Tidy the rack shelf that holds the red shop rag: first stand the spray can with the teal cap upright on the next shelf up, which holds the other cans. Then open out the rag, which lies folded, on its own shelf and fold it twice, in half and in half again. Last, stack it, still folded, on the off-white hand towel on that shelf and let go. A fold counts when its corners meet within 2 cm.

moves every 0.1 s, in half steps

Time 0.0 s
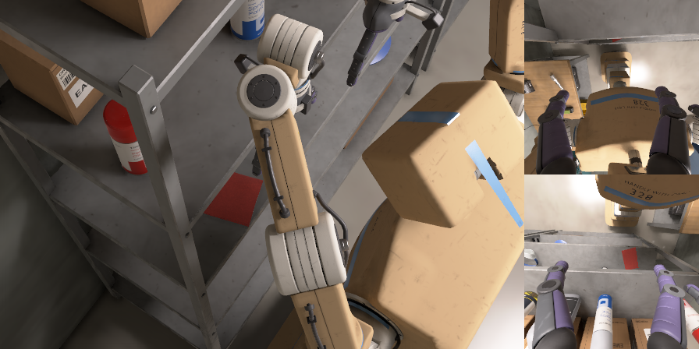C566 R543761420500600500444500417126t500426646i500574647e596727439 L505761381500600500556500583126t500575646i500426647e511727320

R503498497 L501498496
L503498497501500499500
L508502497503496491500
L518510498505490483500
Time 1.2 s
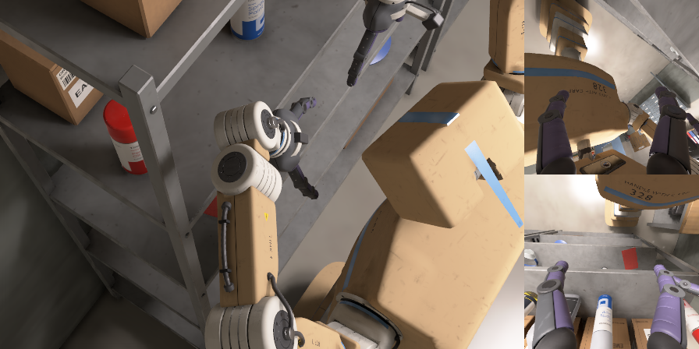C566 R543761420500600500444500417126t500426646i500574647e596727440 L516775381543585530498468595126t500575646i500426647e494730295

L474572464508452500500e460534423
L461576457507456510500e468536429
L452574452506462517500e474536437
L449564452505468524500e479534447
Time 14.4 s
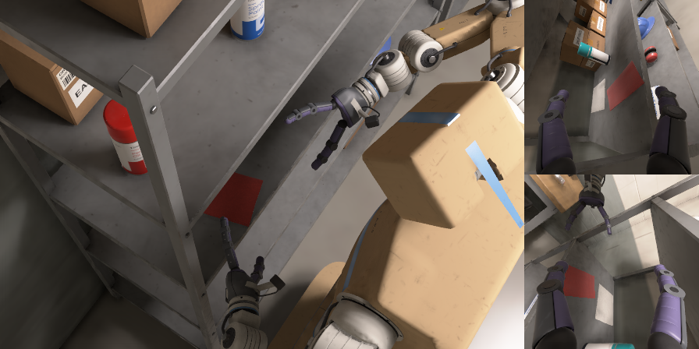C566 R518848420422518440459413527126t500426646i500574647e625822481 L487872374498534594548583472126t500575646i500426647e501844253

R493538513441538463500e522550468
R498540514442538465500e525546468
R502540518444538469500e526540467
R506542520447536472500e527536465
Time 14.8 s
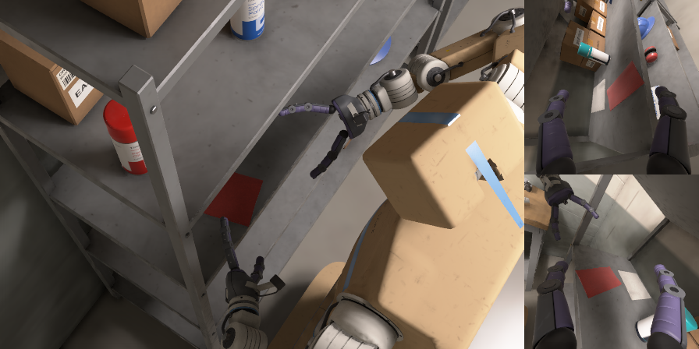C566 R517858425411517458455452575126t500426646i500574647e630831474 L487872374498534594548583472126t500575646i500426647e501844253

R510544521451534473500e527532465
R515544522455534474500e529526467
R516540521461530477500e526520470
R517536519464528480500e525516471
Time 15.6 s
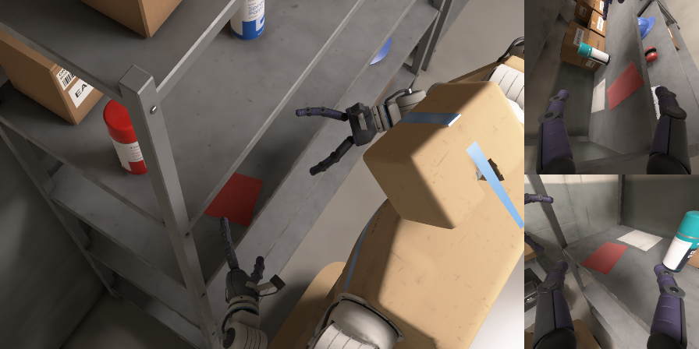C566 R523874433406528482484507598126t500426646i500574647e641839463 L487872374498534594548583472126t500575646i500426647e501844253

R509508505491508495500
R504502501
hold
hold
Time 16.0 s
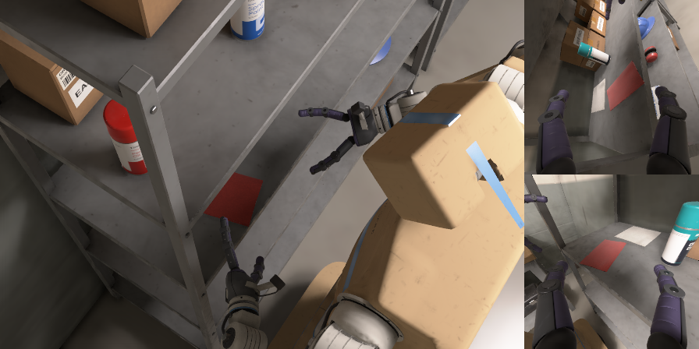C566 R523875434406529484486510599126t500426646i500574647e642840461 L487872374498534594548583472126t500575646i500426647e500844253

R499498501501502501500t500501500i500499500
R486504517503512506500t500512500i500488500
R471512536505524510500
R463518545506530511500t500511499i500489499
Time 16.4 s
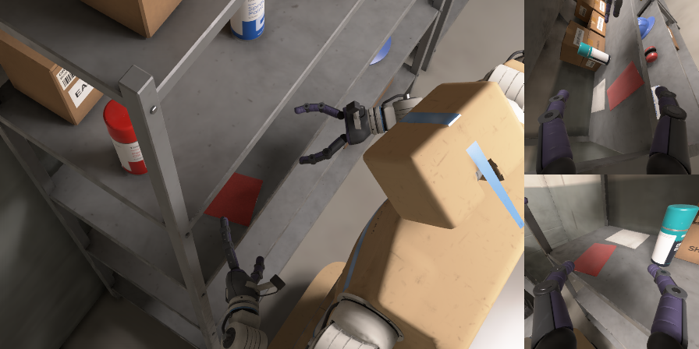C566 R519877440403525495497507600109t500437646i500563647e640844457 L487872374498534594548583472126t500575646i500426647e500844253

R462518546509530511500t500507499i500496499
R462516546507530513500t500506500i500496500
R462516546507532513500t500497501i500495501
R462516546507532513500t500506502i500479501
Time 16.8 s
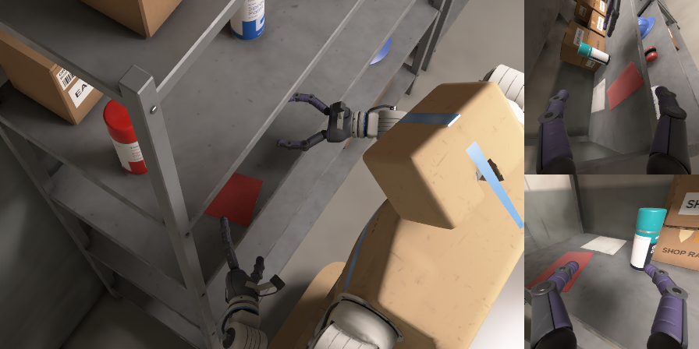C566 R510881451403515518519503598100t500440647i500557647e633855446 L487872374498534594548583472126t500575646i500426647e501844253

R460516548507532513500t500501500i500498500
R460516548507532513500t500503500i500497500
R460516548507532513500t500499499i500509499
R460516548507532513500i500505499
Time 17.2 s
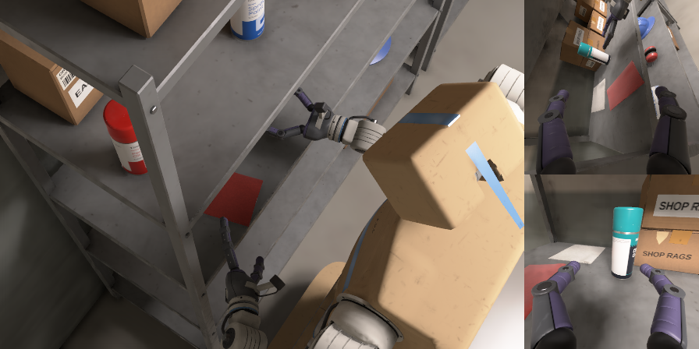C566 R501885462409505540541501591092t500444647i500553647e620864434 L487872374498534594548583472126t500575646i500426647e501844253

R463514545507528510500
R480508527504518507500
hold
R503498500500502500500
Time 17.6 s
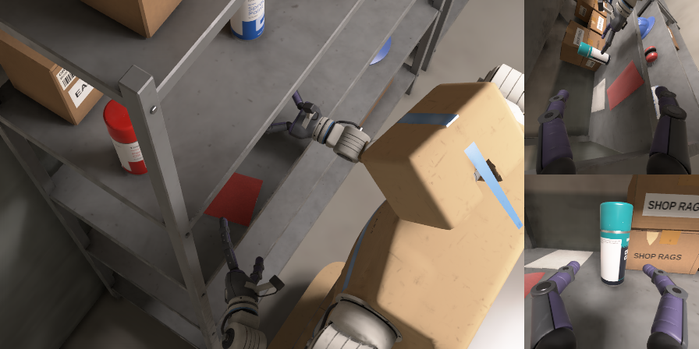C566 R497887467413500550550500587095t500443646i500556647e610867428 L487872373498534594548583472126t500575646i500426647e501844253

R503496500
R499496504
R482498516500502500500
R464500526500504500500e454498511
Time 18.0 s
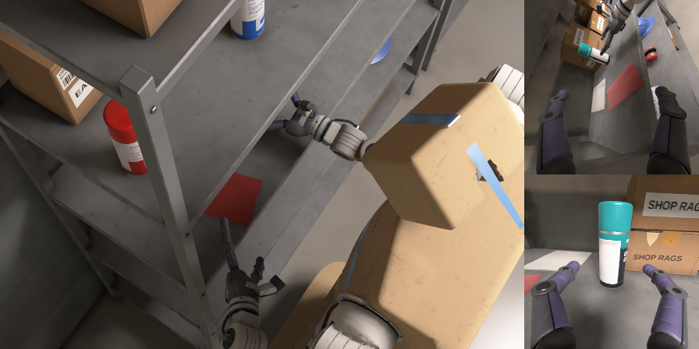C566 R494887469414500551551500586095t500443646i500556647e608867428 L487872373498534594548583472126t500575646i500426647e501844253

R457500531499506499500
R457500534499506499500
R458498532
R458498532500504500500
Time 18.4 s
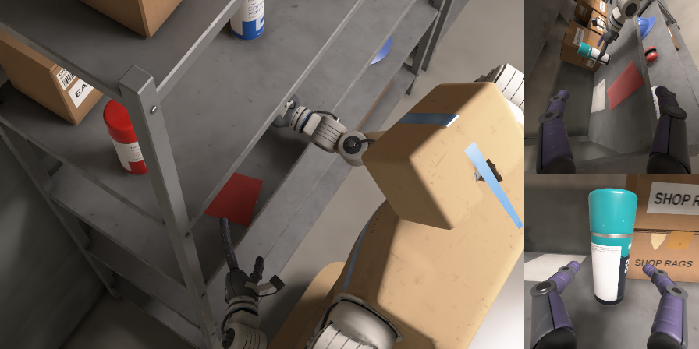C566 R484887476416500554554500584095t500443646i500556647e596866430 L487872374498534594548583472126t500575646i500426647e501844253

R457500534500506500500
R457500534499506499500
R457498534499504499500
R463498531499504499500
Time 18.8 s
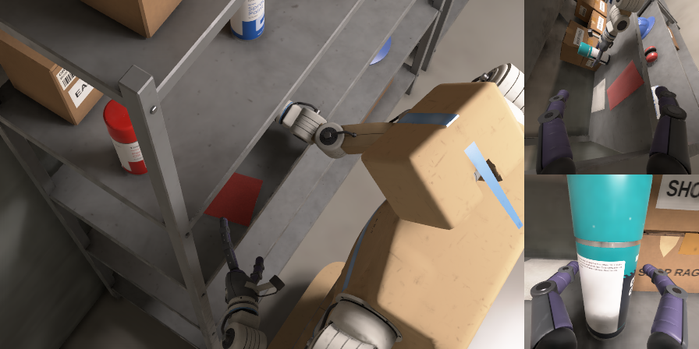C566 R474888484418500557557500582095t500443646i500556647e582862431 L487872373498534594548583472126t500575646i500426647e501844253

R478498518
hold
hold
hold
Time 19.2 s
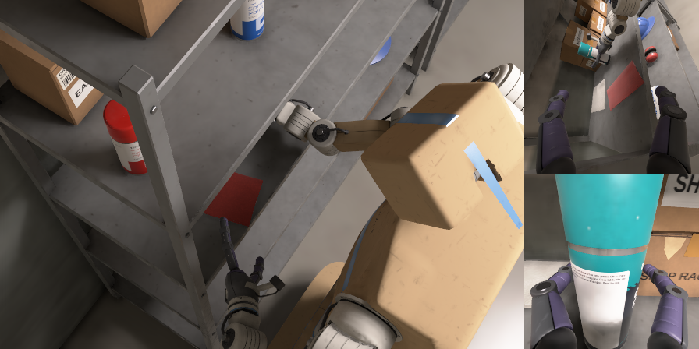C566 R472888485418501558558500582095t500443646i500556647e577860431 L487872373498533594548583472126t500575646i500426647e501844253

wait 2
R503498503
hold
R503496503
hold
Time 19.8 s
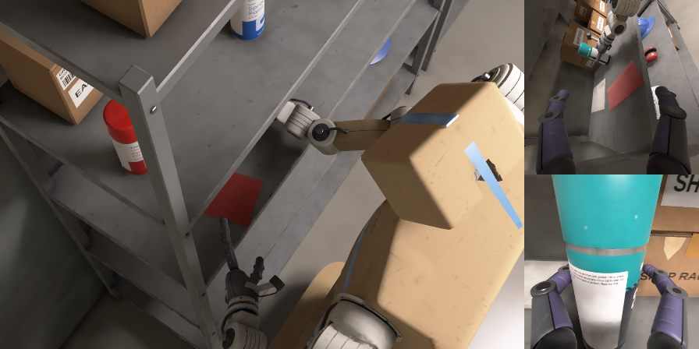C566 R472888486418501558558500582095t500443646i500556647e577860431 L487872373498533594548583472126t500575646i500426647e501844253

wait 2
Rt500507500i500495500
hold
Ri500495500
Rt500501500i500495500
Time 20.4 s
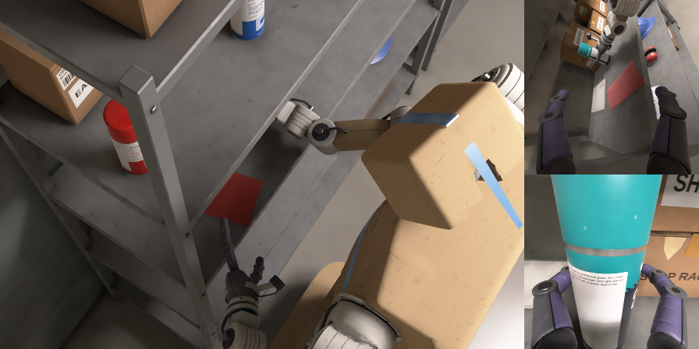C566 R472888486418501558558500582085t500450646i500551646e577860431 L487872373498533594548583472126t500575646i500426647e501844253

Ri500495500
Rt500496500i500495500
Ri500495500
Ri500495500
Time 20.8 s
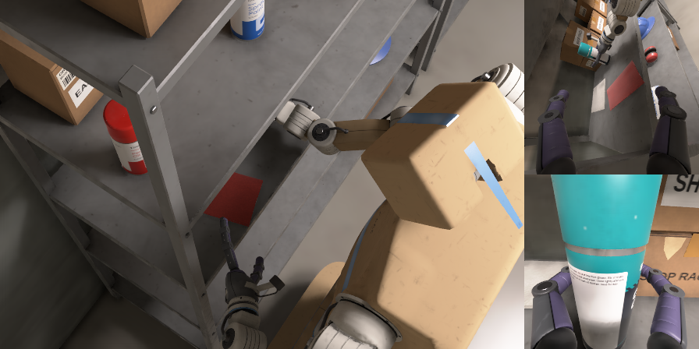C566 R472888486418501558558500582082t500447646i500546646e577860431 L487872373498533594548583472126t500575646i500426647e501844253

Ri500495500
Ri500495500
Ri500495500
Ri500495500
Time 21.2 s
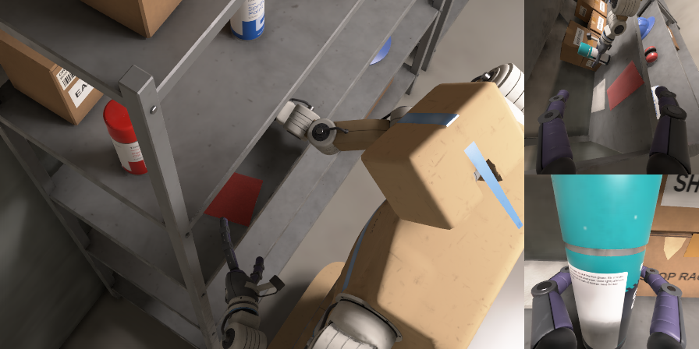C566 R472888486418501558558500582077t500446646i500540646e577860431 L487872373498533594548583472126t500575646i500426647e501844253

Ri500495500
Ri500495500
Ri500495500
Ri500495500
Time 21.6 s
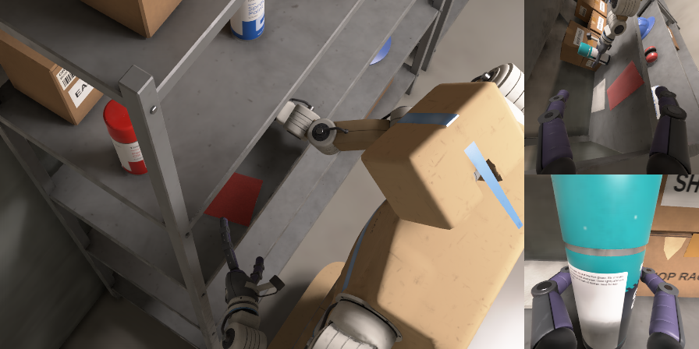C566 R472888486418501558558500582072t500446646i500535646e577860431 L487872373498533594548583472126t500575646i500426647e501844253

Ri500495500
Ri500495500
Ri500495500
Ri500495500
